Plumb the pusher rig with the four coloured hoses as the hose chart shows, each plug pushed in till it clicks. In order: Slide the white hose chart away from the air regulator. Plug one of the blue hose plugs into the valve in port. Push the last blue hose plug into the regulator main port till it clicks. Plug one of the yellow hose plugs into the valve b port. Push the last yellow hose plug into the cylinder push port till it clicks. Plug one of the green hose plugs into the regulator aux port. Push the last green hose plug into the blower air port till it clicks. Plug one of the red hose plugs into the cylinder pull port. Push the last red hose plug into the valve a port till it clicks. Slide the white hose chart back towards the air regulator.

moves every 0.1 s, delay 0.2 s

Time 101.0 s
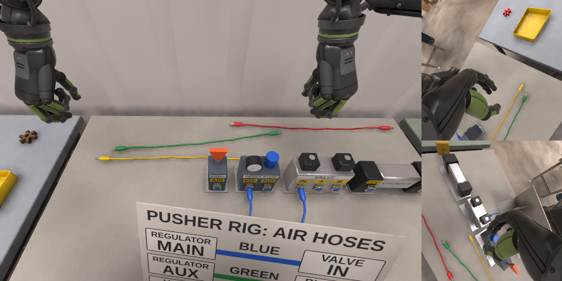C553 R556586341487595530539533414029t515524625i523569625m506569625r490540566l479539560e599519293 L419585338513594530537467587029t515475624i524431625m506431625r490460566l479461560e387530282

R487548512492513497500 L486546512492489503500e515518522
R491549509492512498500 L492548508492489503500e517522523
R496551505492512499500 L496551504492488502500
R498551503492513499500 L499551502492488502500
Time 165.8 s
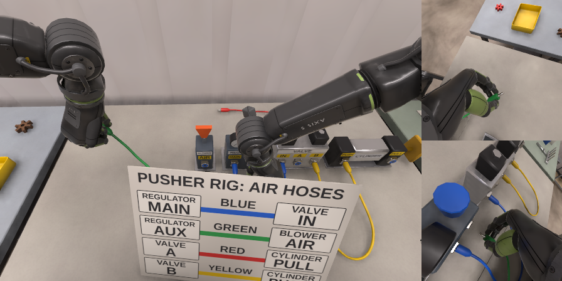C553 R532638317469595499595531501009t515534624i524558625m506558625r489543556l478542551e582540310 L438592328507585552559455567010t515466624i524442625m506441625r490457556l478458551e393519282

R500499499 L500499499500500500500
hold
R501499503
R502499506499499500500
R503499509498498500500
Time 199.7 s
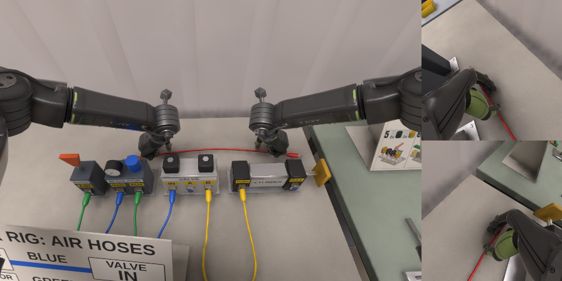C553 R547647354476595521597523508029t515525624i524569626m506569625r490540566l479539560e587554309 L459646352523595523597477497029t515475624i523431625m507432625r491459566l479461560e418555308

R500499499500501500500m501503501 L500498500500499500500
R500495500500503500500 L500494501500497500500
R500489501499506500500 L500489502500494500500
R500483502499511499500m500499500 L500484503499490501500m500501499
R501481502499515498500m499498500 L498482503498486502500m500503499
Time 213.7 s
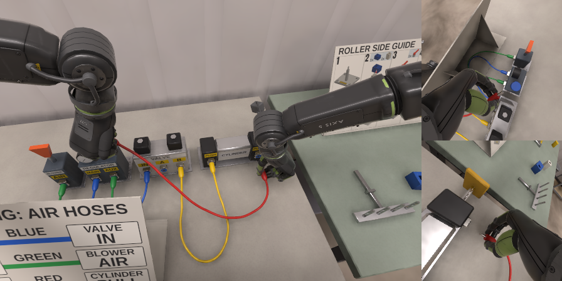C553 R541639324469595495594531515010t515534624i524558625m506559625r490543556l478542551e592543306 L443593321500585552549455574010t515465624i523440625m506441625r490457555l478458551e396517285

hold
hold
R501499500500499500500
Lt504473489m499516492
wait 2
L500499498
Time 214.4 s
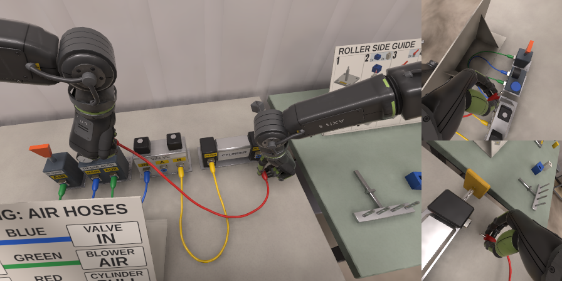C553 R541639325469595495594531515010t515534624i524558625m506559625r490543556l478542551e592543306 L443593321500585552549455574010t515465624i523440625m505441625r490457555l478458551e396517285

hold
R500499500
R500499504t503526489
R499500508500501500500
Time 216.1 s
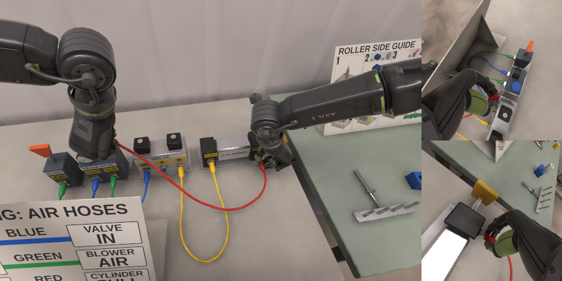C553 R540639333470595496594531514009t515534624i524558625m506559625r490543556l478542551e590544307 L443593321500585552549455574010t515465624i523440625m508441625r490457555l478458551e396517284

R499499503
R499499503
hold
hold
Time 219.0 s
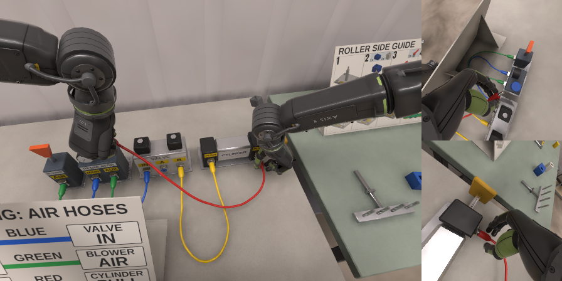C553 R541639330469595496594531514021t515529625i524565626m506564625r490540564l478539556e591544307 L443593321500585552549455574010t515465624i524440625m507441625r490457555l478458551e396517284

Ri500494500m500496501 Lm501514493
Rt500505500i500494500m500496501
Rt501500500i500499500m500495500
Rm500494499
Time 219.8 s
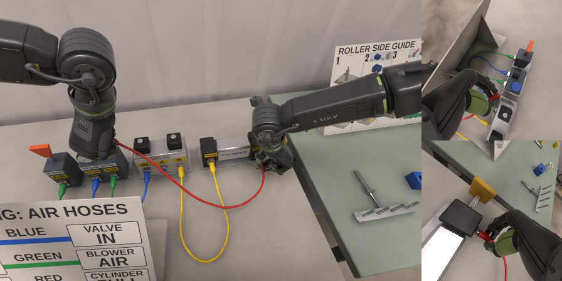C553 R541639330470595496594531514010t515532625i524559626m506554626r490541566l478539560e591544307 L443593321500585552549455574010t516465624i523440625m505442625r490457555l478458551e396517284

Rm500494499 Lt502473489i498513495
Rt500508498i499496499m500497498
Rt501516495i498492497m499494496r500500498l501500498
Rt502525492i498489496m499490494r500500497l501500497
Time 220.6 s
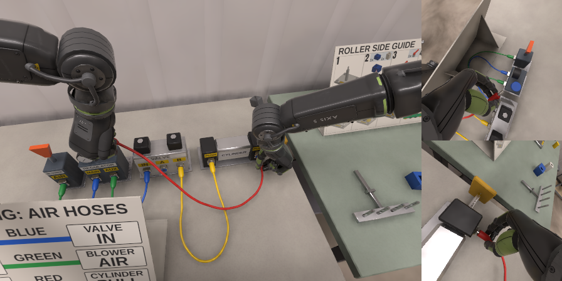C553 R541639330470595496594531514005t515534625i524557625m508552626r490541563l479539557e591544307 L443593321500585552549455574010t516465624i523440625m505442625r490457555l478458551e396517285

R498498508t504531487i497486495m497485492r499500497l500500498 Lt501473489
R497497510l500500498
R497497511i497486494r500501497l500501498
R497496515i497485494l500501498
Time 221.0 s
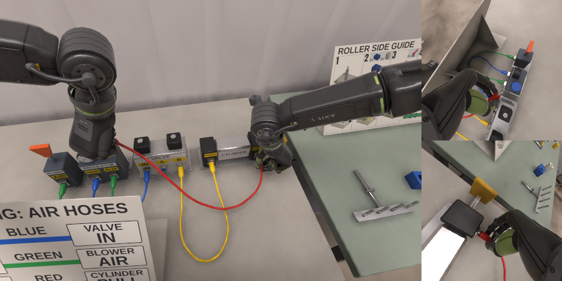C553 R540639332470595494594531514005t514534625i524557626m507551626r490540559l479539554e589545308 L443593321500585552549455574010t516465624i523440625m505442625r490457555l478458551e396517285

R496496517m497485491r500501498
R496496518
Rr499501499l500501499
hold
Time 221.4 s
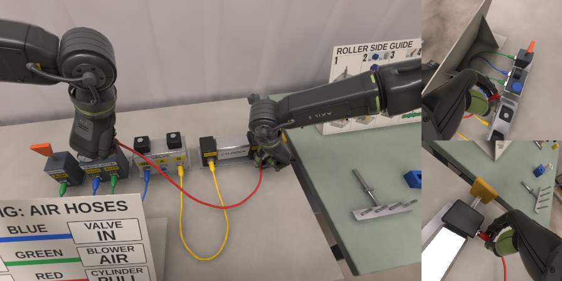C553 R540639333470595493594530514005t513533625i524556625m506551626r490541557l479540552e588545309 L443593322500585552549455574010t516465624i523440625m505441625r490457555l478458551e396517286

R496496516
hold
hold
hold
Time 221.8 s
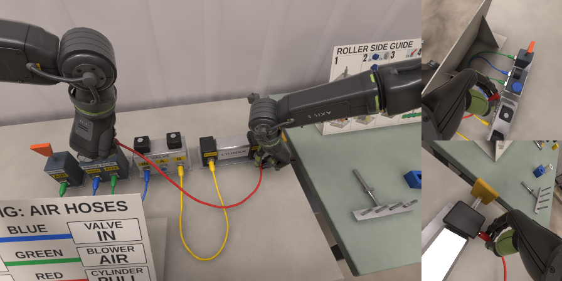C553 R540639334470595494594530514005t513534625i524557626m506551626r490542556l478541551e588545309 L443593322500585552549455574010t516465624i523440625m505441625r490457555l478458551e396517286

R497496512
hold
hold
hold
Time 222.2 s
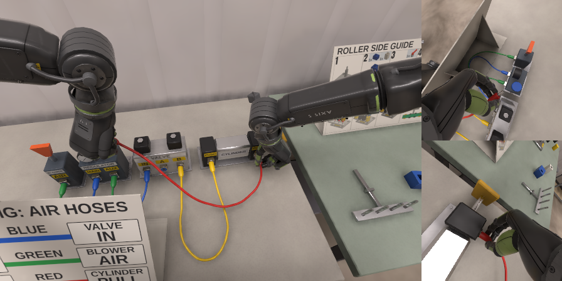C553 R540639334470595494594530514005t512534625i524556626m506551626r490542556l478541551e589545309 L443593322500585552549455574010t516465624i523440625m505441625r490457555l478458551e396517286

R497496511t505528489i497487495m499487493r500501500
R497496509t504515495i499496498m500498497r500500502l501499503 Lt500473489
R498497506t503499499i500507500m500511500r500498506l501498507
R499498503t503493500i501510500m500515500r500498508
R500499499t504491500i500509499m500514499
R502500493i500506500r500500504l500500502
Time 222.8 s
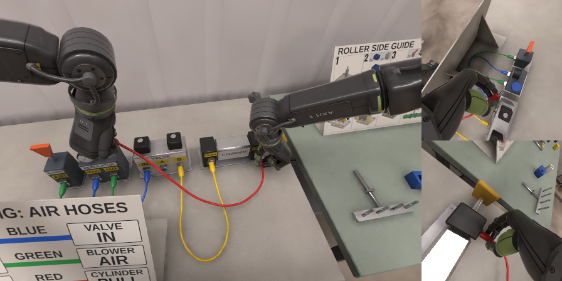C553 R540639334470595495594531514014t513532624i524562626m506561626r490540562l479539557e589544308 L443593321500585552549455574010t515466624i523440625m505441625r490457555l478458551e396517285

R502499492t500498500i500502500m500502500l500500502 L501498497
R502498494l500500501
R501494496i500499500 L502500498500501499500
R500488498m500499500 L503503498500503499500
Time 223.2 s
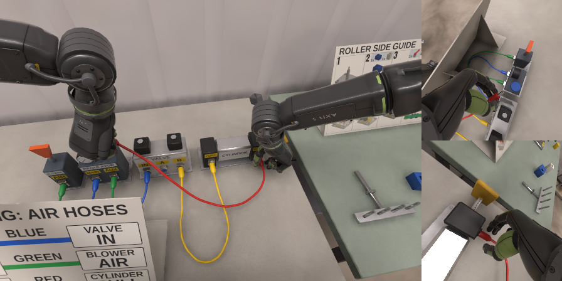C553 R541639332469595496594531514027t515526624i524568625m506568625r490540566l479539560e591544307 L443593321500585552549455574010t515466624i523440625m505441625r490457555l478458551e396517284

R499478499 L505507497499506498500
R499468499500499500500 L508510496498508497500e501503503
R501460500500500500500 L510513494498511496500
R503455501499502501500 L512516493497514496500
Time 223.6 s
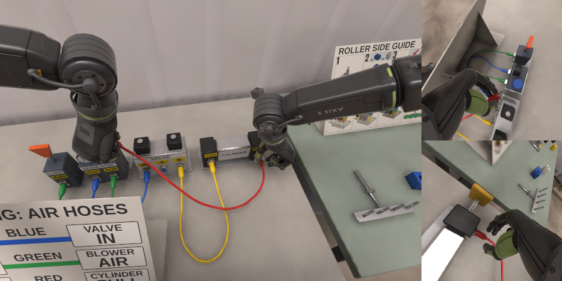C553 R540630331469595496594531514026t515526624i524567625m506567625r490540566l479539560e593539305 L446596320507586550554454571010t515466624i523440625m505441625r490457555l478458551e396518285

R505454503499504501500e510476488 L513519494496515497500
R508457505500506502500e510478487 L513521494495516497500
R512461507500509503500 L512524494494516497500
R515465507499511503500 L512525495494517498500
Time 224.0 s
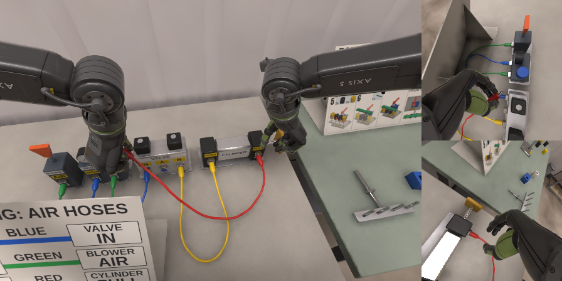C553 R542610333467594498594533508025t515526624i524567625m506567625r490540566l479539560e597529300 L452605317522588542566455560010t515466624i523440625m505441625r490457555l478458551e397523289

R517467507499512503500 L512524495493517499500
R517467508500512503500 L512525495493517500500
R518466508501513504500 L513526495494517500500
R518464509501514504500 L513527495495517501500e519513517
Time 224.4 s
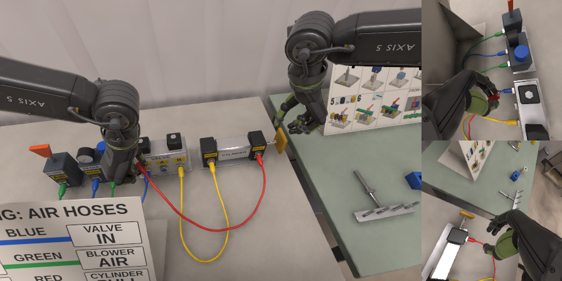C553 R550594338462592504592538489025t515526624i524567625m506567625r490540566l479539560e603525293 L458618315532592523581460543010t515466624i523440625m505441625r490457555l478458551e401529295

R519462509501514504500 L514527496496517502500
R519462509501514504500e505489489 L515527496496516503500
R518465509501514503500 L513525496498513503500
R514471507501511503500 L510520497499510503500
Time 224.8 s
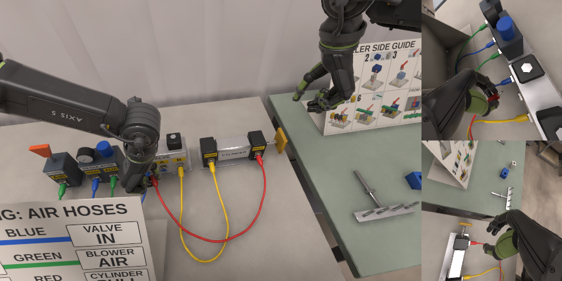C553 R558579342458590513586544472025t515526624i524567625m506567625r490540566l479539560e607521287 L464629313533594510590465526010t515466624i523440625m505441625r490457555l478458551e410536303

R509478504501508502500 L507514497499507502500
R506486502501505501500 L504508498500505501500
R502493501 L501503499
R500497500500501500500 L500501499
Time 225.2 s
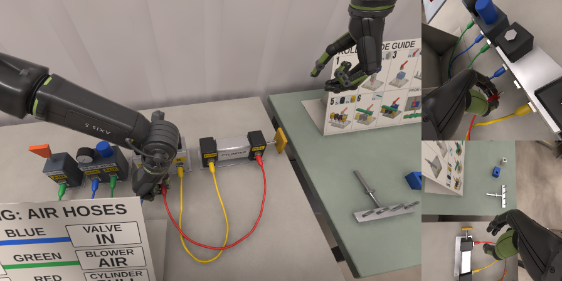C553 R563569345458588520580547462025t515526624i524567625m506567625r490540566l479539560e608519285 L467636312531595505594469516010t515466624i523440625m505441625r490457555l478458551e417540307

hold
L499499499
hold
R499499498
L499499501
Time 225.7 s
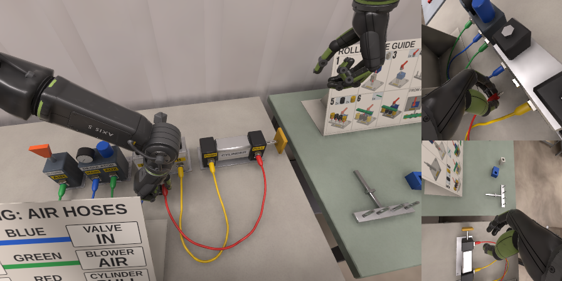C553 R563569345458588520579547461025t515526624i524567625m506567625r490540566l479539560e608519285 L468637312531595505594468515010t515466624i523440625m505441625r490457555l478458551e417541307

L498499504500501500500
L497499508499502500500
L496499513498502500500
L497499514498502500500t502473489i498513495
L497499511499502500500
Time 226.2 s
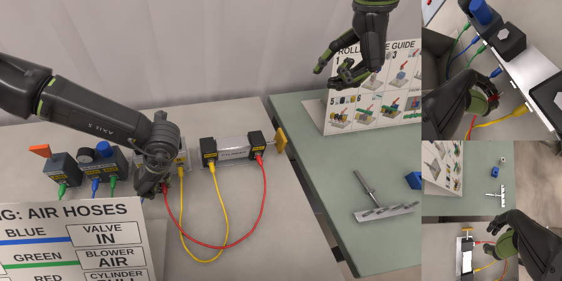C553 R563569345458588520579547461025t515526624i524567625m506567625r490540566l479539560e608519285 L467637315531595503594469514010t515466624i523440625m505441625r490457555l478458551e417541307

L498499506
hold
L499499499500500500500
hold
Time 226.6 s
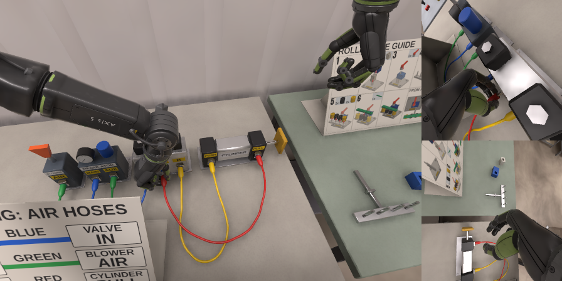C553 R563569345458588520579547461025t515526624i524567625m506567625r490540566l479539560e608519285 L466637319531595501594469512010t515466624i523440625m505441625r490457555l478458551e416541306

hold
L500500501
L500500502
L499500503
L498499503
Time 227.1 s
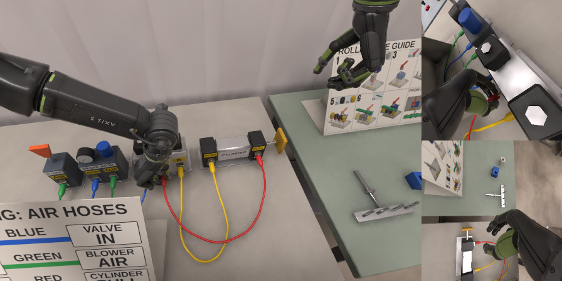C553 R563569345458588520579547461025t515526624i524567625m506567625r490540566l479539560e608519285 L466637320531595501594469512010t515466624i523440625m505441625r490457555l478458551e417541307

L498499503
L499499504
hold
hold
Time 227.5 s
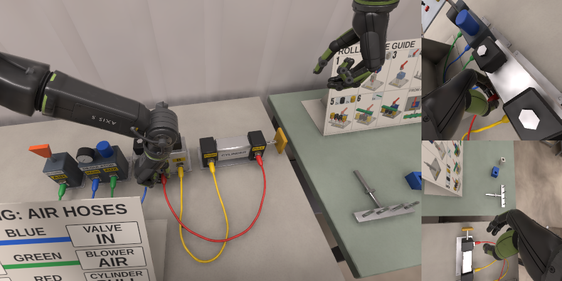C553 R563569345458588520579547461025t515526624i524567625m506567625r490540566l479539560e608519285 L466637321531595500594469512010t514466624i523441625m505441625r490457555l478458551e416541307

hold
L500498504
L500497505
L500497506
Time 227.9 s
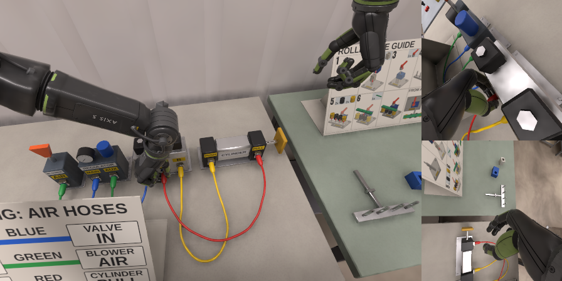C553 R563569345458588520579547461025t515526624i524567625m506567625r490540566l479539560e608519285 L466637322531595500594469513010t514466624i523440625m505441625r490457555l478458551e417541307

L499498507
L499498505
L500498505
hold
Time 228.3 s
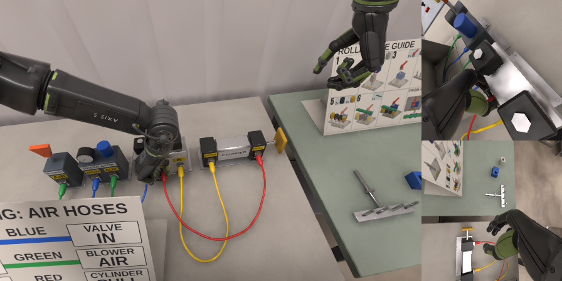C553 R563569345458588520579547461025t515526624i524567625m506567625r490540566l479539560e608519285 L466637323531595500594469513010t514466624i523440625m505441625r490457555l478458551e417541307

hold
Lt504473489i498514495
hold
Lt503479492i498510496m500511495
L500498501t501493498i499504499m500504499
L499499499t500501500i500499500m500499500
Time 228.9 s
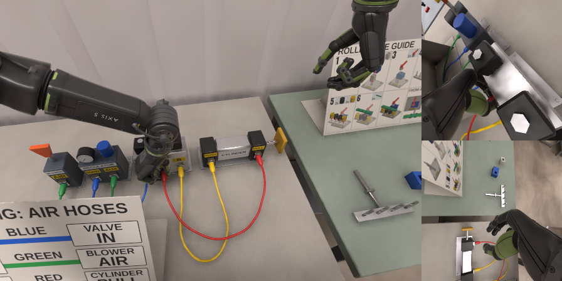C553 R563569346458588520579547461025t515526624i524567625m506567625r490540566l479539560e608519285 L466637323531595500594469513010t514466624i523440625m505441625r490457555l478458551e417542307

L499499498t500503500i501497500m500497500
L500499497t500504500i500495500m500495500
L500500494i500496500m500496500
L500500491i500499500m500496500
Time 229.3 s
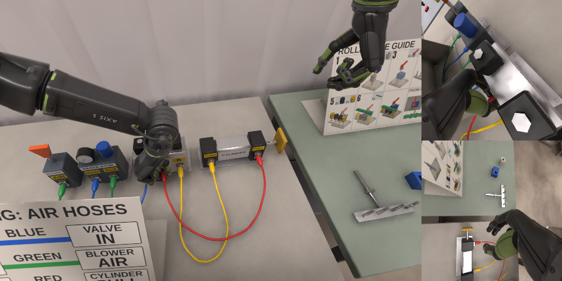C553 R563569345458588520579547461025t515526624i524567625m506567625r490540566l479539560e608519285 L466637322531595501594469512016t514469625i523437625m505439625r490457555l478458551e416541306

L500501489i500501500
L501501489i500502500m500497500
Lt500502500i500501500m500499500r500501501l500501501e503498501
Lt500501500r500501502
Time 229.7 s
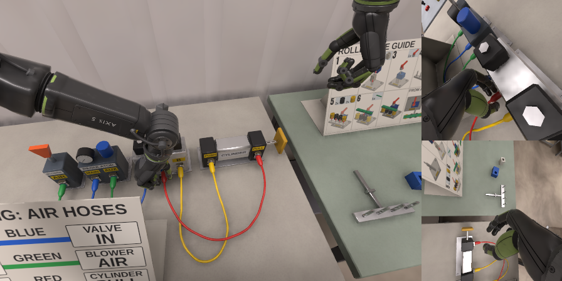C553 R563569345458588520579547461025t515526624i524567625m506567625r490540566l479539560e608519285 L466638319531595501594469512020t514471625i523436625m505435625r490457555l478458551e417542307

L499499499i500499500m501501500r500502506l500501504
Lt501494500i500504500m501505500r500502510l501502508
hold
Lt501494500i500505500m500505500
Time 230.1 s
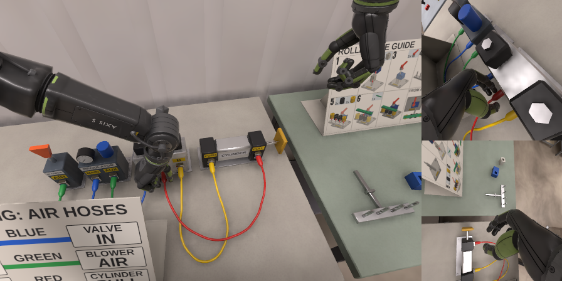C553 R563569345458588520579547461025t515526624i524567625m506567625r490540566l479539560e608519285 L466638318531595501594469512016t515469625i523438625m506437625r490459563l478460557e417541307

Lt500495500i500505500m500505500
Lt500500499i501500500m500505500
Lt500500499m500505500
Li500500499m500505500
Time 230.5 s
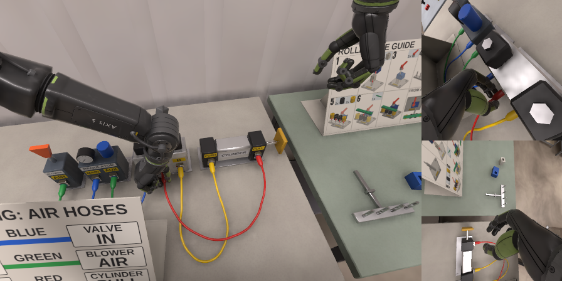C553 R563569345458588520579547461025t515526624i524567625m506567625r490540566l479539560e608519285 L466638318531595501594469512010t515467625i524440626m506443625r490459566l479461559e417541307

Lm500505500
Lm500506500
Lt501494499i499503500m500502499
Lt501487496i499506498m499505496r500500497l500500498
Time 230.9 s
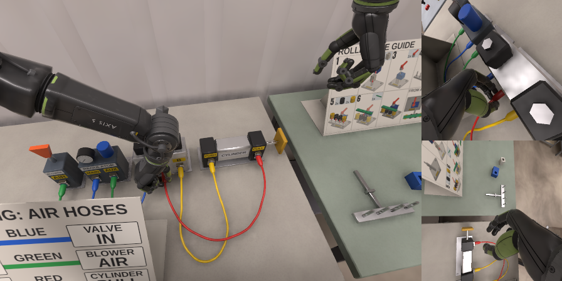C553 R563569345458588520579547461025t515526624i524567625m506567625r490540566l479539560e608519285 L466638318531595501594469512010t515469624i524440625m506447626r490459566l479461559e417541307

Lt502481494i499509497m499507495l501500497
L500499500t502481494i499509497m499509495
L499499503t503480493i498509497m499509495r500500497l501499497
L499498506t503479492i498510496m499510495
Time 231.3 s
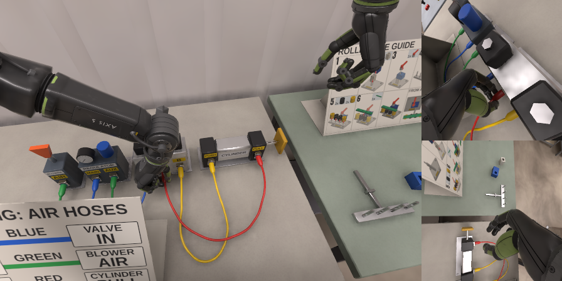C553 R563569345458588520579547461025t515526624i524567625m506567625r490540566l479539560e608519285 L466638318531595501594469512007t514466624i524442625m506447625r490459564l479461557e417541307

L499498509t504476491i498511496m500511494r500500497l500500498
L498497511t504474489i498513495m500513493r500500497l500500498
L498497514t505472489l500500498
L498497516t505472488i498513495r499500497l500499498
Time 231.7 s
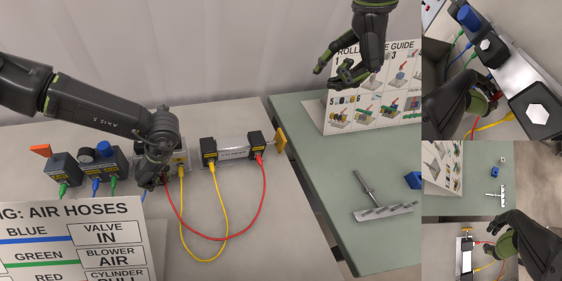C553 R563569346458588520579547461025t515526624i524567625m506567625r490540566l479539560e608519286 L466638320531595499594469512006t513466624i524442625m507447625r491459560l479460554e417542308

L498497516m498514493l500499498
L499497514
Lt506472488i497514495r500499499l500499499
hold
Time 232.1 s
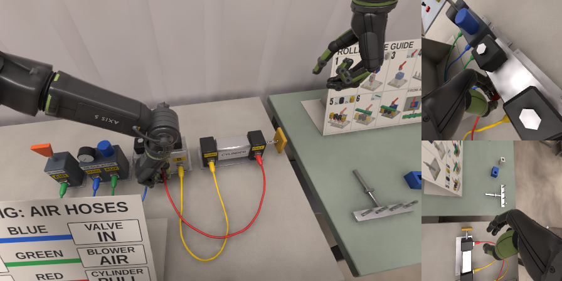C553 R563569346458588520579547461025t515526624i524567625m506567625r490540566l479539560e608519286 L466638322531595498594469513006t512465624i524442625m506447626r490460557l478459552e417542308

hold
R499500502 L499497511r500499499
L499497510t506480493i499509497m500509495r500500501l501501501
L499498507t504496498i500499499m501496498r500499504l501502503
L500498504t504507501i501493500m501488500r500501505l500501505
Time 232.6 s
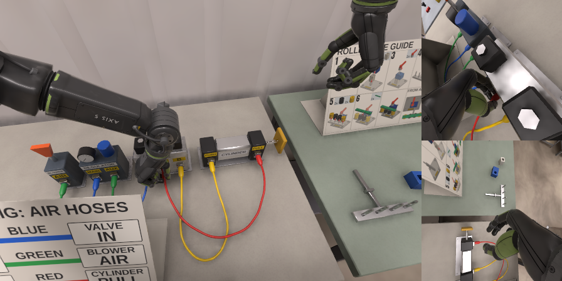C553 R563569346458588520579547461025t515526624i524567625m506567625r490540566l479539560e608519286 L466638322531595499594470512006t511465624i523441626m505446626r490458557l478459551e417542308

L500498501t504508501i501492500m501487500l500501504
L499499496t504509501i501493500m500489500r500503504
L498500492t501504500i500497500m500493500r500502503l500500502
L498499491r500501503l500500502
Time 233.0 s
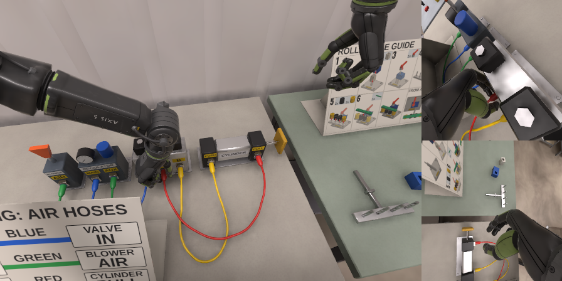C553 R563570345458588520579547461025t515526624i524567625m506567625r490540566l479539560e608519285 L466637321531595501594469512023t515472625i524433625m506436625r490460562l478460556e417541306

R499497496501501500500 L498495494i500501500m500495501
R499498496500502500500 L498489498500499500500r500499501l500500502
R500498496500503500500 L499480500501497499500m500501500r500499501
R500497494500505500500 L500472501502496499500m500503500l501500501
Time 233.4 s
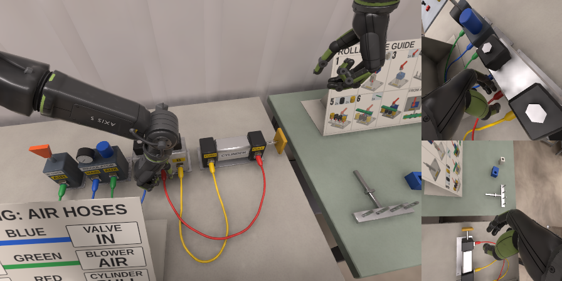C553 R563569345458588521579547460025t515526624i524567625m506567625r490540566l479539560e608519285 L466635319531595501594469513027t516474624i524433625m506430625r490461565l478460558e416540306

R501496491500507499500 L500462501502493498500l501501501
R502496489500508499500t500498500i500502500m500502500 L499454501502491497500t499501500i500498500m500499500e488474487
R501496488500508500500 L497449502502488496500m500499500e485472483
R501496488500509500500 L494448502502486495500e482476480
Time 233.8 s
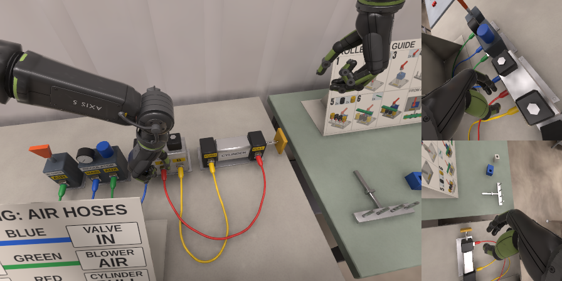C553 R564568342461588525575547453026t515526624i524567625m506567625r490540566l479539560e610518282 L466619320533594507592466521026t515474624i524433625m506432625r490460566l479461560e411530302

R501496489500509500500 L488450503502485495500t500501500e478480478
R501496490500508500500 L483453504502484496500e477484477
R501496490500508500500 L476455505501483496500e476486474
R501496490500508500500 L471458504501483497500
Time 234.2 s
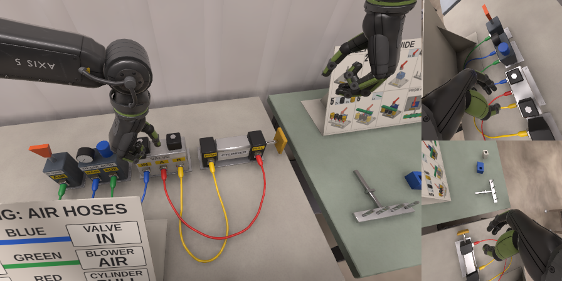C553 R565567338464588530568547443029t515524624i524569625m506569625r490540566l479539560e612518280 L461597322537591519582459540029t515475624i524431625m506431625r490460566l479461560e402521292

R501495490500508500500 L466459504501482498500
R501496489500508500500 L463461504501482499500
R501496490500508500500 L463464504501483499500
R502496491500508500500 L465467505501484500500
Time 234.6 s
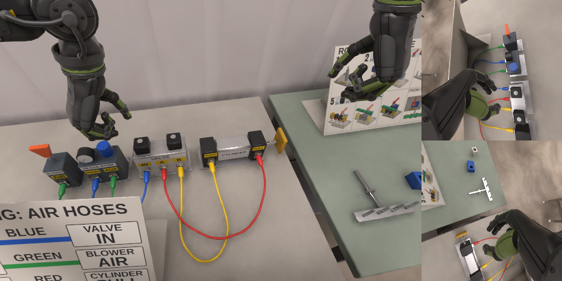C553 R566565334468588534560547435029t515524624i524569625m506569625r490540566l479539560e613517278 L447579325534589530567455559029t515475624i524431625m506431625r490460566l479461560e391517280

R502497492500506500500 L471472504501486500500
R501498494500504500500 L478477502501489500500e495495488
R501498496500503500500 L485484502501492500500
R501498497500502500500 L491490501501495500500
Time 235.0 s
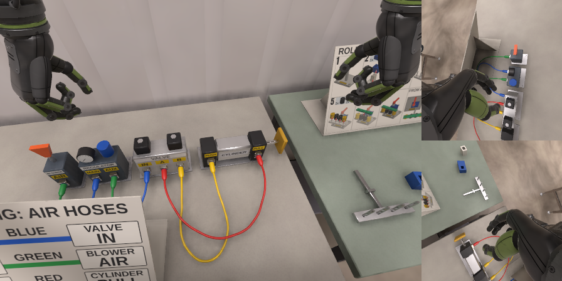C553 R567564331471588537554547430029t515524624i524569625m506569625r490540566l479539560e615517276 L434566327528588537552453571029t515475624i524431625m506431625r490460566l479461560e387516272

R500499498500501500500 L496495500
hold
hold
hold
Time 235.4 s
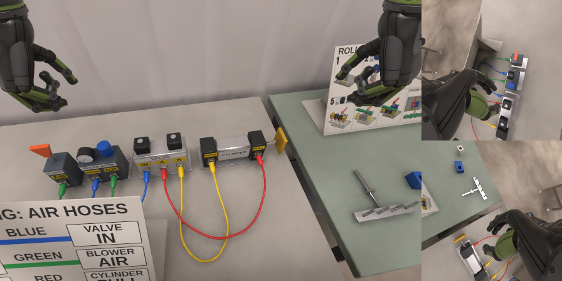C553 R567564331472588538552547429029t515524624i524569625m506569625r490540566l479539560e615517276 L431564328526588539549453573029t515475624i524431625m506431625r490460566l479461560e386515271

B497502500
L500499498 B490507502
L499499497500500500500 B481514504
B471522507
B462528508
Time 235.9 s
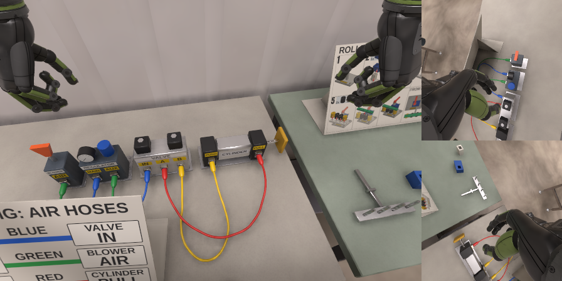C553 R566565330472588538552547429029t515524624i524569625m506569625r490540566l479539560e613517272 L431564327526588539549453574029t515475624i524431625m506431625r490460566l479461560e383515267

B456533510
L498499497 B453536511
B450538511
B450537510
